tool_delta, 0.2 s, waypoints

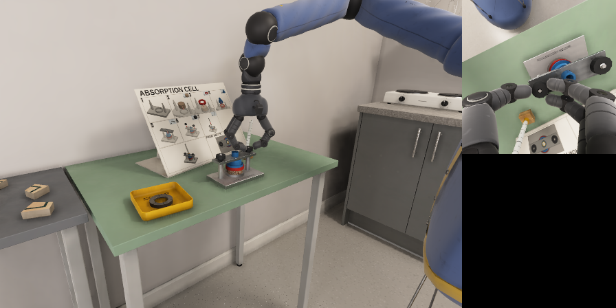R 62 273 844, 0 100 0, -98 0 -21, 24, tips 0 -24 158, 15 22 161, -15 23 161. Base. Camera 359, 0 33 94, 100 -1 0

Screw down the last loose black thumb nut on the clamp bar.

R499500498500500450507t500497500i500503499m500504499 B500500500
